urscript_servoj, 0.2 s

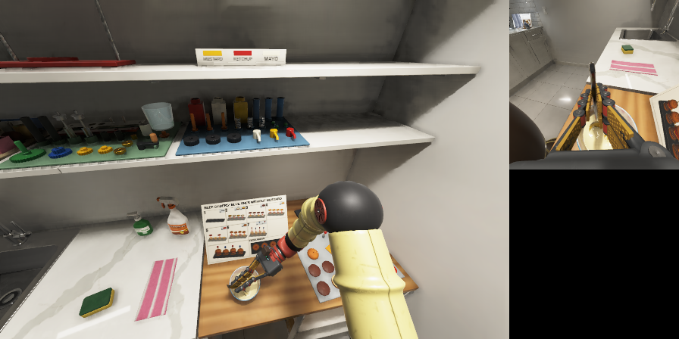R joints -1 12 36 112 60 74 19, 347 239 130, -39 82 -42, 90 43 0, 9. Torso joints 255. Base. Camera 64 189 865, 82 -3 -57, -4 -100 0
servoj([-0.0224, 0.2107, 0.6352, 1.9510, 1.0415, 1.2996, 0.3230])
rq_move(238)
set_torso([0.255])
set_base([0.000, 0.000, 0.0000])

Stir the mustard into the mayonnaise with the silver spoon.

servoj([-0.0161, 0.2491, 0.6151, 1.9017, 1.0214, 1.3166, 0.3512])
rq_move(255)
